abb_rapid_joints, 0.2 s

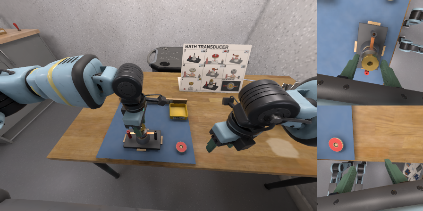R joints 123 52 -86 133 -87 93 -113, 381 -195 121, 0 0 -100, 26 -97 0, 67. L joints 126 30 -91 114 94 -89 -10, 440 88 119, -1 -2 -100, -100 7 1, 50. Torso joints 326. Base. Camera 220 5 477, 69 4 -72, 6 -100 0
T_ROB_R: MoveAbsJ [122.7,51.7,-86.0,133.3,-86.9,92.8,-113.3], vmax, fine, tool0;
T_ROB_R: g_MoveTo 67.5;
T_ROB_L: MoveAbsJ [126.2,30.2,-91.0,113.9,94.1,-88.6,-10.1], vmax, fine, tool0;
T_ROB_L: g_MoveTo 50.5;
Set_torso [326.4];
Set_base [0.0,0.0,0.0];

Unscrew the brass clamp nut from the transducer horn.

T_ROB_L: MoveAbsJ [126.2,30.0,-91.2,114.0,93.7,-88.8,-3.9], vmax, fine, tool0;
T_ROB_L: g_MoveTo 47.9;
Set_base [-0.2,-0.1,0.0];
